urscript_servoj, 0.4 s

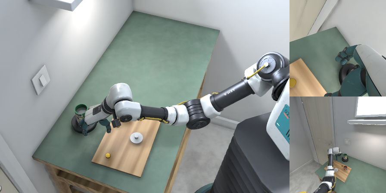R joints 39 12 81 3 -82 11, 617 -342 95, 0 0 -100, 97 -26 0, 75, tips 15 2 124, 24 91 125, 7 92 125, -10 40 66, -22 39 60. Torso joints 387. Base. Camera 661 352 1103, -21 -61 -76, -95 32 1
servoj([0.6799, 0.2062, 1.4109, 0.0452, -1.4390, 0.1936])
rq_move(57)
set_thumb([0.015, 0.002, 0.124])
set_index([0.024, 0.091, 0.125])
set_middle([0.007, 0.092, 0.125])
set_ring([-0.010, 0.040, 0.066])
set_little([-0.022, 0.039, 0.060])
set_torso([0.387])
set_base([0.000, 0.000, 0.0000])

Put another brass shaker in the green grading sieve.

servoj([0.5721, 0.0445, 1.4812, -0.1150, -1.4077, 0.2278])
set_middle([0.007, 0.091, 0.125])
set_little([-0.021, 0.039, 0.060])
